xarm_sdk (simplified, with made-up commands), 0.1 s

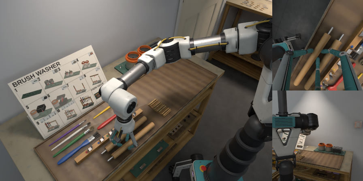R 577 38 24, 0 0 -100, 72 -69 0, 30, tips 0 -24 199, 16 12 199, -18 11 199. Base. Camera 532 499 851, 0 -70 -72, -100 -2 2
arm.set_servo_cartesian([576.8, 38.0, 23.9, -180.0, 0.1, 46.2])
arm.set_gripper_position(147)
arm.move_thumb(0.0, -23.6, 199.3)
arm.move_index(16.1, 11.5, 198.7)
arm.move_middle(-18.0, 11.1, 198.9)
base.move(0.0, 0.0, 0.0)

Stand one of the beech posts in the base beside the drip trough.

arm.set_servo_cartesian([576.9, 38.0, 23.1, -180.0, 0.1, 46.2])
arm.set_gripper_position(41)
arm.move_thumb(0.0, -11.6, 196.3)
arm.move_index(4.5, 2.6, 194.7)
arm.move_middle(-6.8, 3.6, 195.3)
base.move(0.0, 0.1, 0.0)
